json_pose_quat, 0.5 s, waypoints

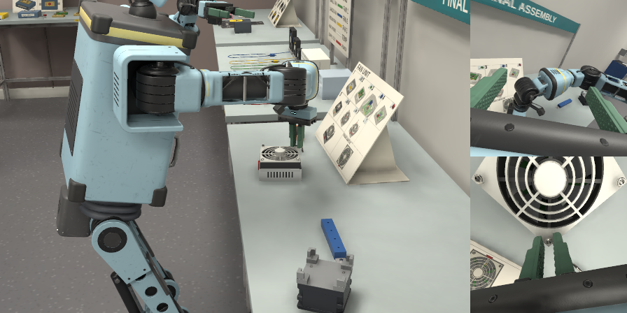R 509 45 78, -1 0 -100, -60 80 0, 14. L 386 216 460, 49 -87 -7, -86 -49 14, 110. Base. Camera -220 -1513 756, 29 87 -39, 94 -33 -2
{"right": {"position": [0.509, 0.045, 0.078], "rotation": [0.003, 0.313, -0.950, 0.000], "gripper": 0.014}, "left": {"position": [0.386, 0.216, 0.460], "rotation": [0.384, 0.655, -0.325, 0.564], "gripper": 0.110}, "base": [0.000, 0.000, 0.000]}

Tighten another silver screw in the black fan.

{"right": {"rotation": [-0.001, 0.321, -0.947, 0.002], "gripper": 0.000}}
